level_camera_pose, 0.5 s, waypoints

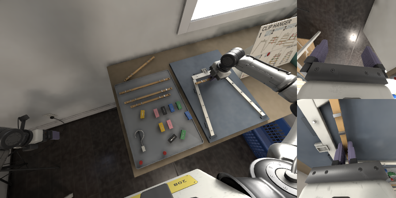R 400 590 374, 0 100 0, 33 0 -94, 11. L -518 590 14, 0 100 0, 95 0 31, 94. Base. Head -18 69. Camera 641, 0 93 36, 100 0 0
R600648343500600500533500406011 L370647253500600500595500531094 B500500500 E500500

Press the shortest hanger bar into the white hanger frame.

R600650343500600500533500406000
